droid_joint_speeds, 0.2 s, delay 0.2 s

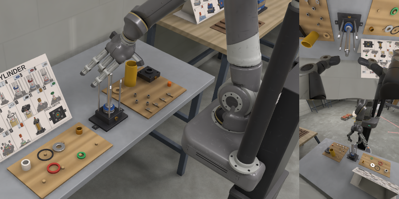R joints -1 10 5 127 -15 20 -82, 584 39 271, 44 1 -90, -2 100 0, 48, tips 0 -36 158, 30 124 157, 0 35 161, -30 125 157. Torso joints 830. Base. Camera -253 967 1101, 44 -65 -62, -78 -62 10

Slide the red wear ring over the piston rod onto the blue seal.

[-0.28, 0.23, 0.12, -0.02, -0.15, -0.12, 0.19, 0.68, 0.000, 0.000, 0.000, 0.000, 0.000, 0.000, 0.000, 0.000, 0.000, 0.000, 0.000, 0.000, 0.001, 0.000, 0.000, 0.00]
